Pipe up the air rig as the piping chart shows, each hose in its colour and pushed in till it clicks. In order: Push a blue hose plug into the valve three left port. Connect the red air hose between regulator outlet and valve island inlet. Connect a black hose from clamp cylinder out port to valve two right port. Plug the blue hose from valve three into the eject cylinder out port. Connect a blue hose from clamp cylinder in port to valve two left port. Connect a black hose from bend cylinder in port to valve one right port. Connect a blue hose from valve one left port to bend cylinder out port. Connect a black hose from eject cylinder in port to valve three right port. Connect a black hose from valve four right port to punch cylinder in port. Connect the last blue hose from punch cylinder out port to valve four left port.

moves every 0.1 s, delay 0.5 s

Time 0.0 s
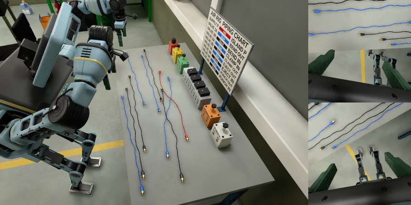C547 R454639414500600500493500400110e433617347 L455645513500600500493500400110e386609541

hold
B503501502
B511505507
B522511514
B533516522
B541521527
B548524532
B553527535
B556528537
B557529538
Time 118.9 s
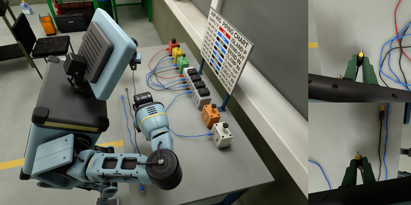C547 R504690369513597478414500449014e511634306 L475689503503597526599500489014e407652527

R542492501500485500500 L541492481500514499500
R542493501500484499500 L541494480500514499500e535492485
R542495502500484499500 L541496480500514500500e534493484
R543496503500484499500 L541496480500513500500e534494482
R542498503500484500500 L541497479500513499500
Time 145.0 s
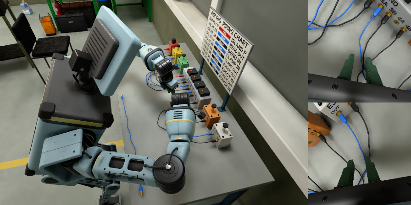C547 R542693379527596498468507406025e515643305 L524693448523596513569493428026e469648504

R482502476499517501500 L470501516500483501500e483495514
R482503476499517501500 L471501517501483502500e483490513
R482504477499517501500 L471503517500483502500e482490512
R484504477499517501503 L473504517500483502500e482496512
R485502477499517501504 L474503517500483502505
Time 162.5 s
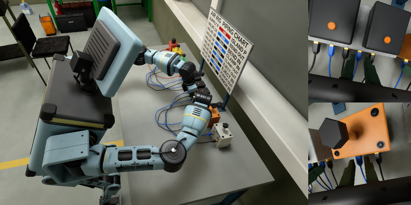C547 R569700413519592535521531407021e519656326 L560699445527596499522493403021e480650488

R479489478493500497509 L470490525502500500510e475494527
R479490477494500496500 L470491526502500499500e473497526
R480487478495500495510 L473489525502500497510e471496525
R479491477496501495500 L473492524502500496500
R481491477496501494510 L473492524502500495509
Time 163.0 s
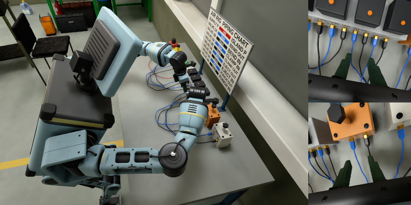C547 R559690404522595524521519404041e519647319 L546689456527596502522496402041e469645503

R482492476496500493500 L473492524503500494500
R484493477497500493510 L474493523503500494510
R486495479498501494500 L478495520502500494500
R489497482499501494509 L482497517501500494510
R493498487499500495500 L486498513501500496500
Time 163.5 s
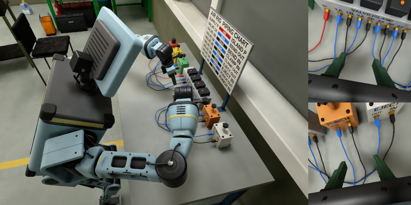C547 R548685391531594514522508403067e516642307 L530685470532595505522498402067e452644517

R496499492499500497500 L490498508501500498500
R498500496 L495499504501500499500
hold
R500500500
hold
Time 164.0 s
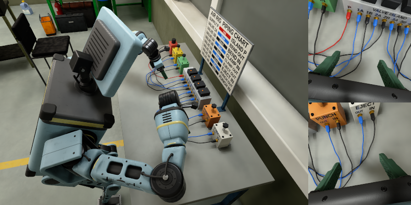C547 R540682380543590510522501402089e513640297 L518682481543590509521499402090e436646526

hold
B500501500
B500504500
B500508500
B500511500
B500514500
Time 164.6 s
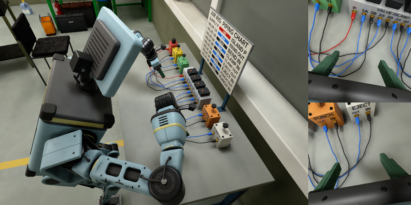C547 R539682378544589510521500402089e513640296 L516681483544589510521500402090e434647526

B500517500
B500520500
B500523500
B500525500
B501527500
